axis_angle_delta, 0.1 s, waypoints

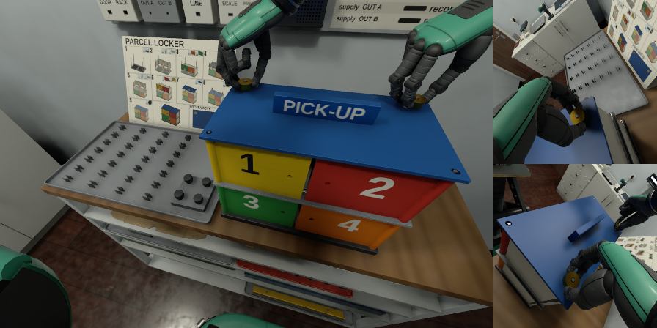R 514 -162 290, 0 0 -100, -35 94 0, 20, tips 15 29 124, 24 64 126, 5 63 125, -10 41 57, -22 41 52. L 517 134 290, 0 0 -100, 17 -98 0, 20, tips 14 -29 124, 23 -64 125, 6 -63 124, -10 -40 59, -21 -40 54. Base. Head 15 40. Camera 143 22 478, 64 20 -74, 26 -96 -4

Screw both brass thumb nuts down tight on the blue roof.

right position: 0.0 0.0 0.0; rotation: 0.00 0.00 -1.00 15.4; gripper: 0.4; thumb: 0.4 3.3 -1.4; index: -0.4 -1.9 -0.7; middle: 0.1 -1.5 -0.7; ring: 0.0 0.0 -0.1; little: 0.0 0.0 0.0
left position: 0.0 0.1 0.1; rotation: 0.00 0.00 -1.00 14.6; gripper: 0.5; thumb: 0.4 -3.1 -1.3; index: -0.2 1.6 -0.5; middle: 0.0 1.4 -0.7; ring: 0.0 -0.1 -0.1; little: 0.0 -0.1 -0.1
base: 0.1 0.0 0.0
head: -0.4 -0.2
